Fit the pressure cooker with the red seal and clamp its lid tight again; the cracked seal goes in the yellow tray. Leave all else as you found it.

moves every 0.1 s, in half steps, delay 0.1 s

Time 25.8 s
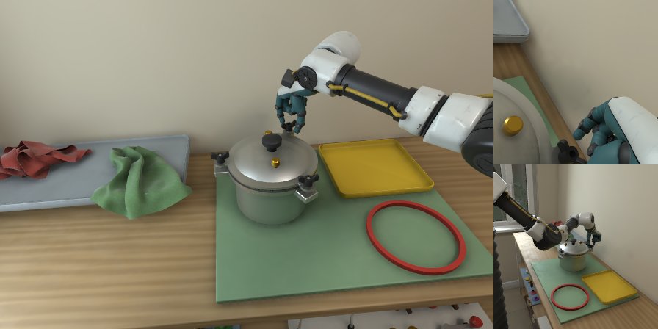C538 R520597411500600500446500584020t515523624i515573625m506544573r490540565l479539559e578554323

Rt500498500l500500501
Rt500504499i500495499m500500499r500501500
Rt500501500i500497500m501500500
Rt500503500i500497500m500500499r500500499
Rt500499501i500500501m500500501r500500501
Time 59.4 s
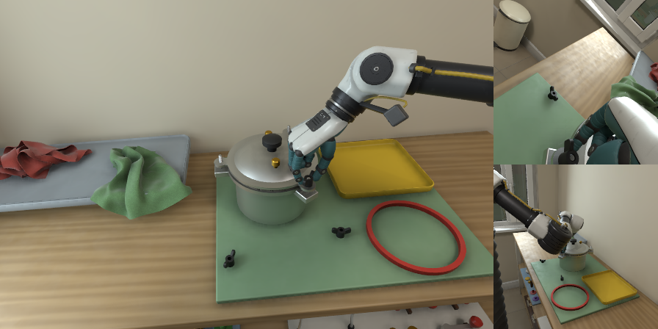C538 R523598360500600500405500469007t515530624i515561625m506544571r490540563l479539556e609543323

R500498500500456500500t499503499r500501498
R500498500500454500500
R500498500500454500500
R500498500500454500500t498501500i500499500
R500498500500454498500t499500500m500500501r500500501l500500501
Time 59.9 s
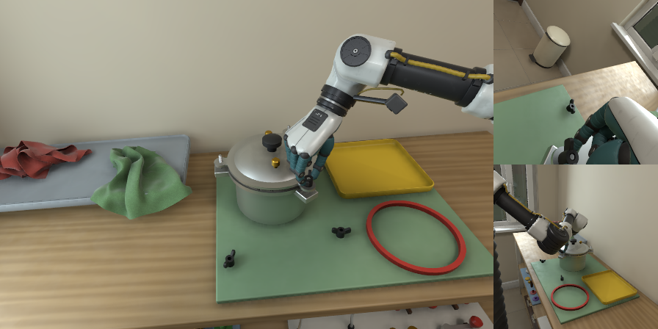C538 R523598360499600500424499435007t515531624i515562625m506544569r490541561l479540555e598548324

R504496501500464498500
R507494504t500499500i500499500m500500499r500500499l500500499
R513494507t500498500i500502500m500500499r500500499l500500499
R519494508t500495500i500503499
R526496504t500488500i500509499m500500502r500500502l500500502
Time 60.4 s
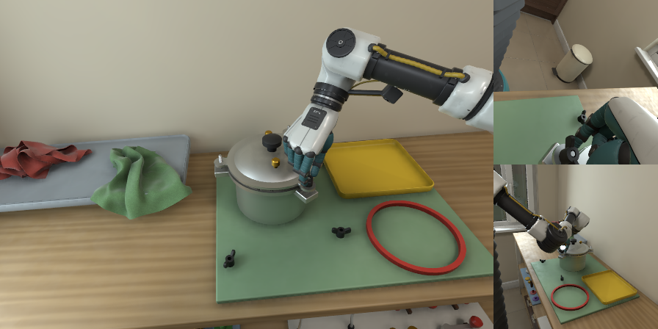C538 R524598361499600500433499426012t515529624i515569626m507544568r490541561l478540555e594549325

R533496497t500485500i501513499
R537496498i501512499m500500502r500499503
R538496506i501509499m500500504r500500502l500500502
R530496521i501504500r500500502
R521496533i501500500r500500502
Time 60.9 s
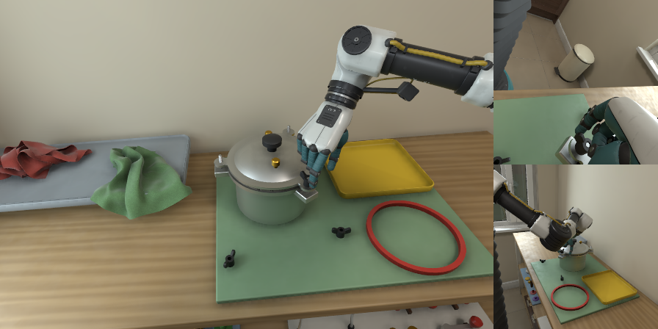C538 R533598364500600500433500426036t515514624i515588624m507544573r490540564l478540558e601543327

R503494540i501497501l500500501
R489494539i500495501m500500501l501499502
R473494529i499493501
R461496520i499495500
R458500505i498496500
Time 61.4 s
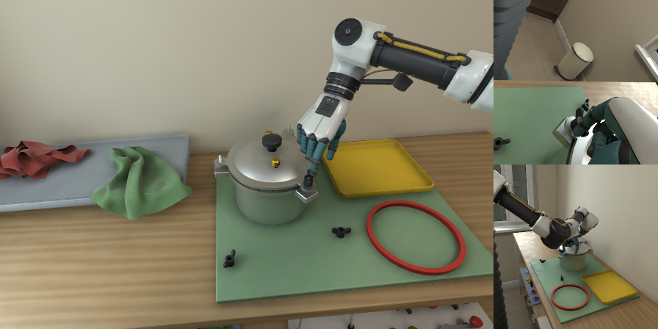C538 R530597371500600499433499426033t515514624i516581626m506544574r490540566l479539560e591546328

R459500491
R469498475
R480498463
R497498458i499502500
R512498458i500503500
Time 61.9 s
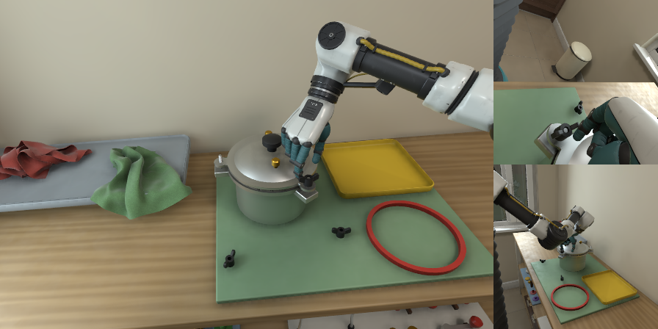C538 R524598365500600500433500426032t515514624i514578625m507544574r490540566l479539560e589549326

R524496465
R534494475
R539496490i501502500
R539498507
R530500521
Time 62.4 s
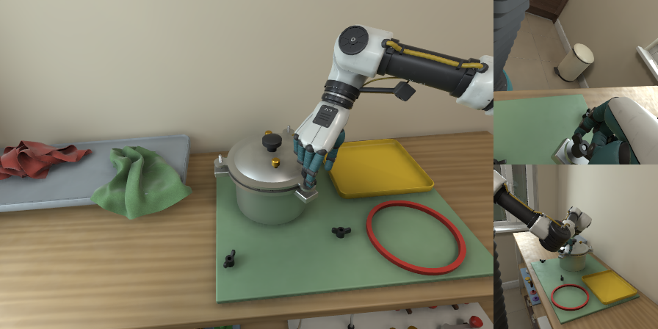C538 R531598362500600500433500426034t515514624i515583625m507544574r490540566l479539560e601544326

R522500532i501498500
R507498534
R493496533i500496500
R477494528i500496499
R467494519i499496499
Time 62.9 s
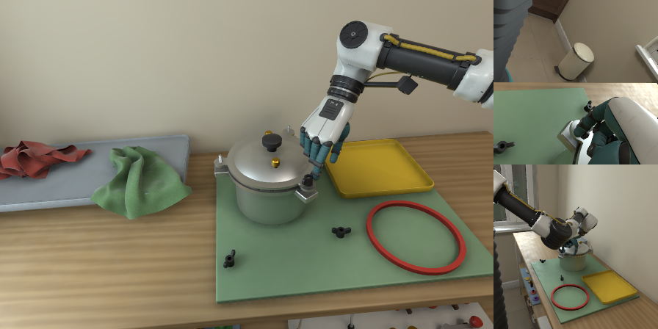C538 R532598370500600500433499426033t515514624i516580625m507544574r490540566l479539560e595545328

R460494505i499497500
R459496493
R464496479i499501500
R475496468i499502500
R490496461i499503500
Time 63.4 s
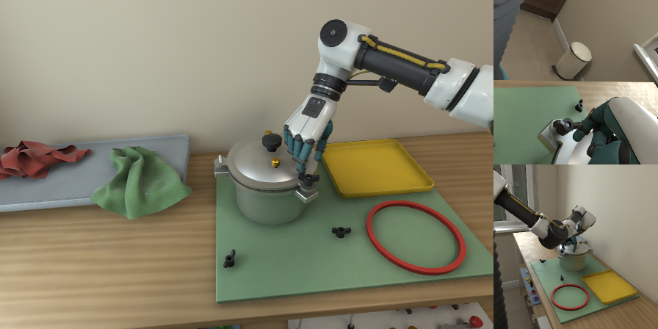C538 R524597367500600500433500426031t515514624i514577625m507544574r490540566l479539560e588549327

R505494458t500499500i500504500
R521494464
R533494473i501504500
R540496486i501502501
R541498501i501501501
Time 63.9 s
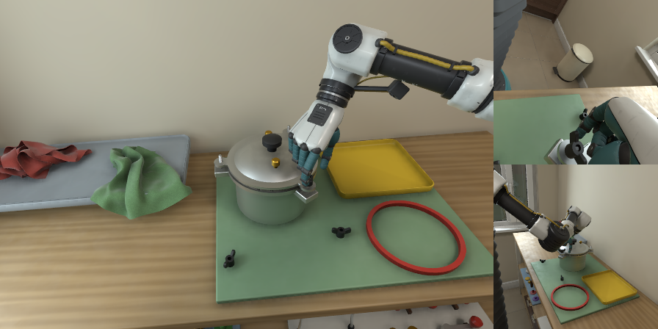C538 R529597361500600500433500426035t515513624i515583625m507544574r490540566l479539560e599545326

R531500507
Ri501498500
Ri501497500
Ri500496500
Ri500496500
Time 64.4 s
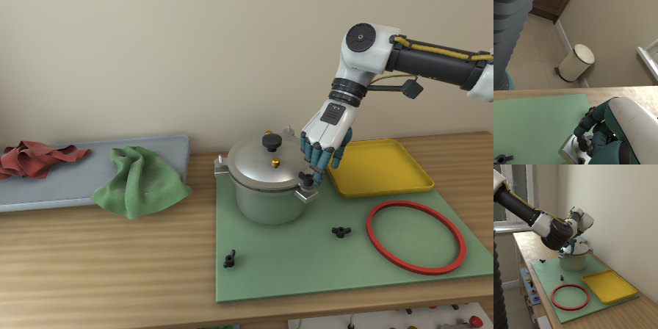C538 R533597362500600500433500426035t515513624i515583626m507544574r490540566l479539560e602542327

Ri500496500
hold
R500496498i500497500
R502496498
hold
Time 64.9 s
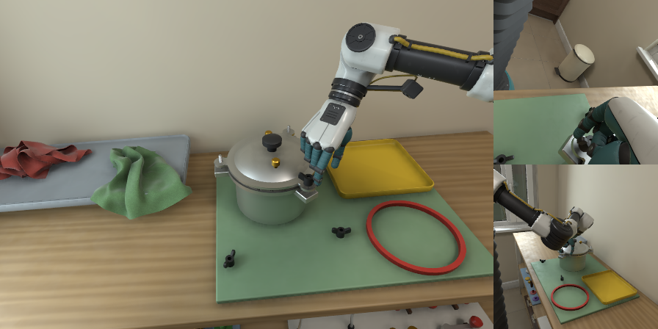C538 R533597362500600500433500426034t515513624i515580626m507544574r490540566l479539560e602542327

Ri500497499
hold
hold
hold
Ri500499500
